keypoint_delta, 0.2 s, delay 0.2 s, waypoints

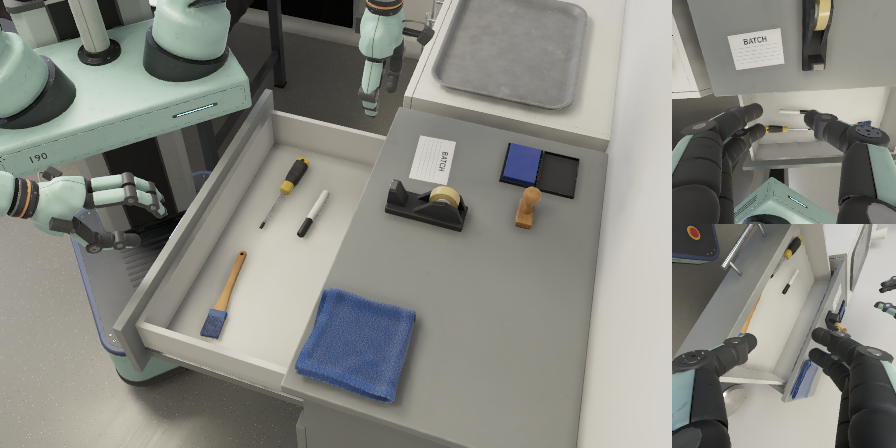R -330 852 695, 74 61 26, 58 -79 19, 71, tips 0 -48 177, 15 46 178, -15 46 178. L 78 752 912, 0 100 0, -32 0 -95, 52, tips 0 38 176, 15 -37 178, -15 -37 178. Camera 1094, 0 78 63, 100 0 0

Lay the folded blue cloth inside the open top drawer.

R565477470486510472499529451t500500500i500500500m500500500 L500500500499500496502500504t500500500i500500500m500499500
